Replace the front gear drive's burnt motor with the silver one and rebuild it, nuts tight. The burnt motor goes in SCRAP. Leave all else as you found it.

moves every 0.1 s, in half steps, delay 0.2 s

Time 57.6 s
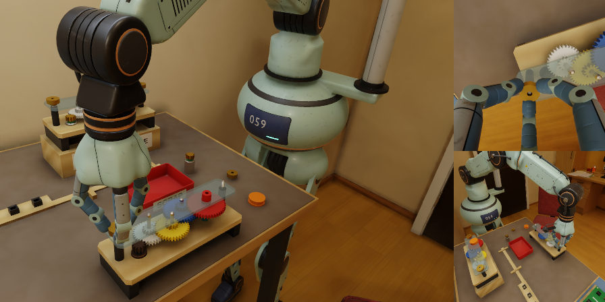C529 R468590348500600500600500504019t500483646i515509646m484509646e506497420

R501500498500394500500
R500500500498434499500
R502498501500476500500t500513494i486490492m517491491
R502500501500496500500t500511495i488491493m515492492
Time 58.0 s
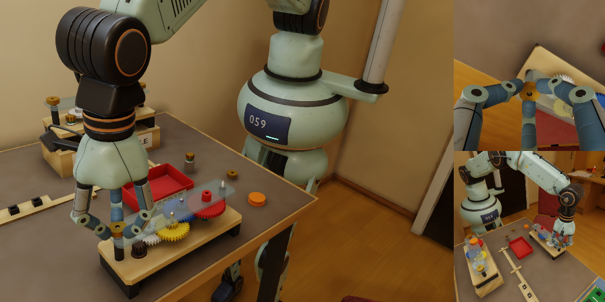C529 R467590348499600500566500575019t500483646i514509646m484509646e506498420

Rt500510496i490492495m513493494
Rt500508497i491494496m510494495
Rt500503499i497498499m504498499
R503500500500506500500t500499500i500501500m499501500
R503500500500528500500t500497500i502502500m497502500
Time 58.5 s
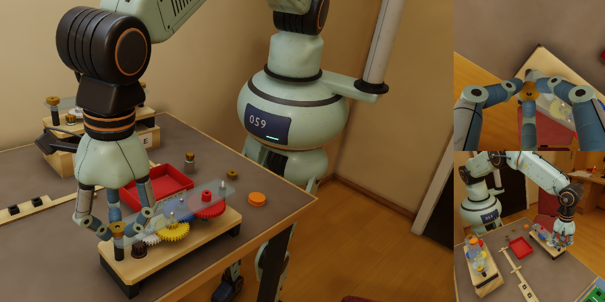C529 R468590348500600500563500578020t500482647i515508646m484509646e506497420

R503500500500554500500t500496499i503503499m496502499
R500500500500584500500i502502499
R500500500500606500500m499501500
R500500500500614500500t500499500i502501500
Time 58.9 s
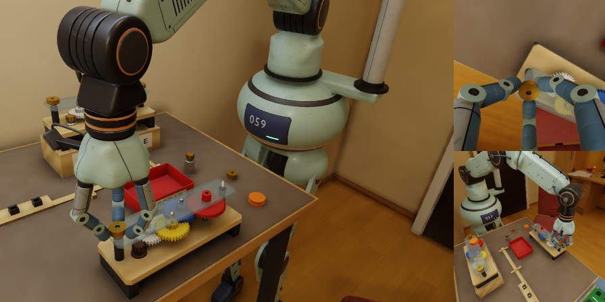C529 R468590348500600500578500563026t500479647i517510647m481510646e506497420

R500500500502616501500
R500500500502616501500
R500500500499614502500
R500500500499616502500m499500500
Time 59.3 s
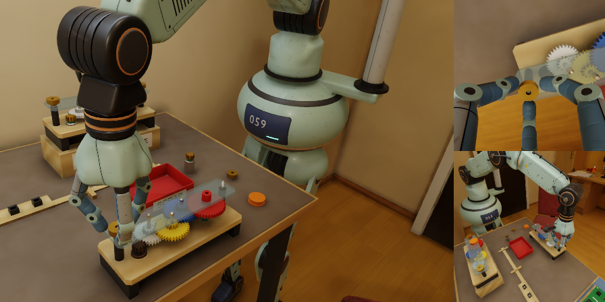C529 R468590348500600500599500485030t500477646i520512646m480511646e506497420

R500500500500614500500t500499500
R498500499500614500500
R500500500500616500500
R500500500500616500500
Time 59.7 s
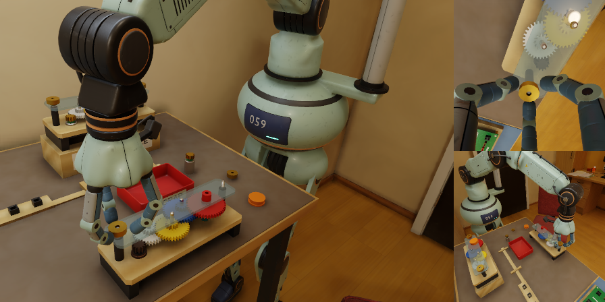C529 R468590348500600500553500415030t500477646i520512646m480511646e506497420

R500500500500618500500
R500500500499614502500
R500500500499614502500
R500500500500616500500
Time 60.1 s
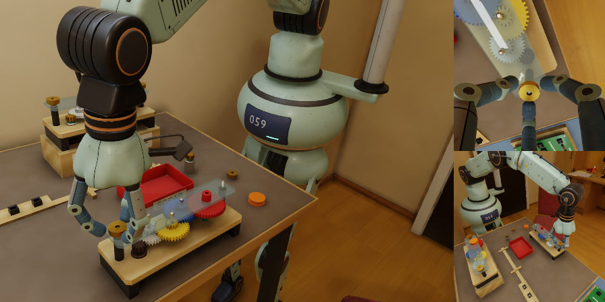C529 R468590348500600500468500405031t500476646i520512646m479511646e506498420

R500500500500616500500
R500500500500618500500
R500500500500616500500
R499500502500616503500
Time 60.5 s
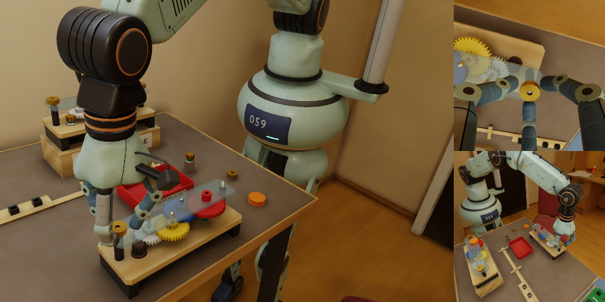C529 R468590348500600500407500462031t500476646i520512646m479511646e506497420

R500500500500616503500
R501500498499616502500
R500500500500614500500
R500500500500616500500
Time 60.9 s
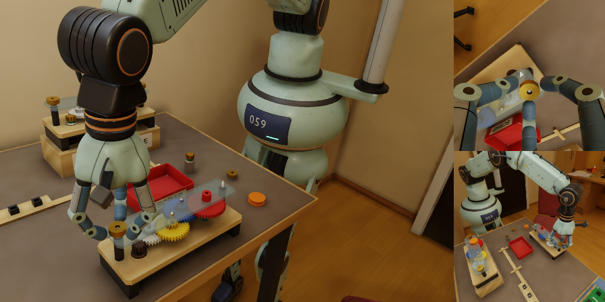C529 R468590348499600500412499547031t500476646i520512646m479511646e506497420

R500500500499608502500
R500500500499568502500
R500500500500524500500
hold
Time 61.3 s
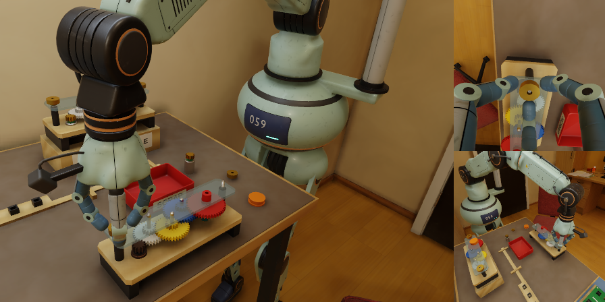C529 R468590348500600500476500597031t500476646i520512646m479511646e506497420

hold
Rt500504500i497498500m504498500
hold
R499500502500498500500t500504500m504498500
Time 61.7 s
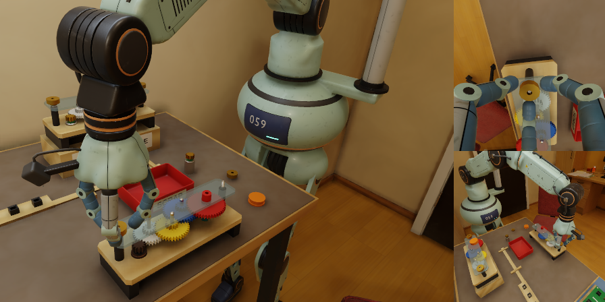C529 R468590347500600500487500599031t500476646i520512646m479511646e506497420

R499500502500494500500t500504500i497498500m504498500
R500500500500472500500t500499500i497498500m504498500
R500500500500446500500i497498500m500501500
R500500500500418500500t500504499i498499499m503499499
